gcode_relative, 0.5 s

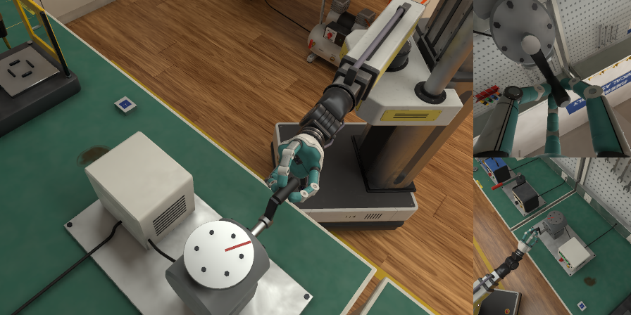R 468 587 218, 49 83 27, -66 15 74, 14, tips 0 -10 143, 20 12 148, -9 7 143. Camera 596 919 785, -7 -57 -82, -100 5 5

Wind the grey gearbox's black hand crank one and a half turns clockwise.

G91 G1 X1.6 Y-2.0 Z-0.1 A0.0 B0.0 C0.0 S0.0
M100 (thumb) 1.0 -1.0 1.1
M100 (index) -0.3 -0.1 -0.5
M100 (middle) -2.0 -0.1 1.5
